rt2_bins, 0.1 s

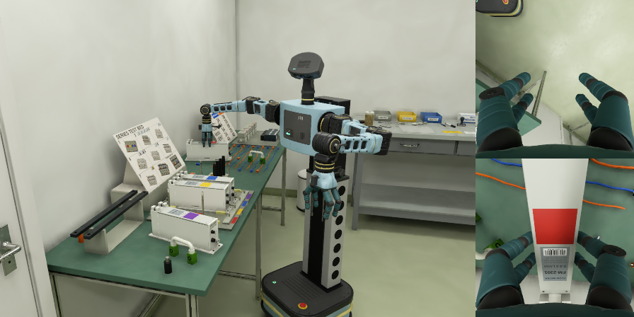R 225 -727 109, 0 1 -100, 58 81 1, 51, tips 19 -33 130, 19 34 131, -19 34 131, -19 -33 131. L 470 533 203, 3 0 -100, 1 100 0, 69, tips 19 42 131, 19 -43 131, -19 -43 131, -19 42 131. Base. Camera 1289 1328 725, -51 -81 -30, -84 53 -1

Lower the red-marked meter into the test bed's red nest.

0 134 141 137 127 128 126 173 128 128 128 128 128 128 128 128 128 128 128 128 128 128 128 128 128 128 96 128 128 128 128 128 128 128 128 128 128 128 128 128 128 128
